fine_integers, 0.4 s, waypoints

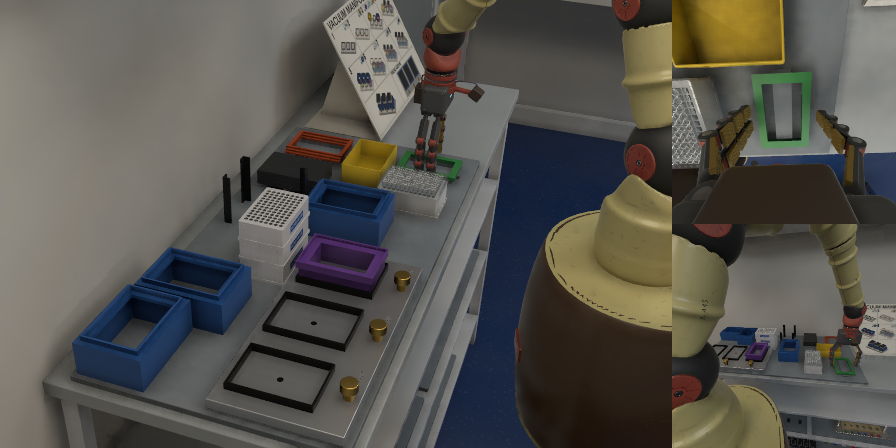R 349 -502 901, 0 0 -100, -25 -97 0, 102. Base. Camera 443 1133 1752, 5 -84 -53, -100 -8 3
34895,-50176,90149,-31151,3945,-26,10217,0,0,0

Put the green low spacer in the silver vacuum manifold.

34915,-50200,90159,-31158,3947,-37,7819,0,8,1
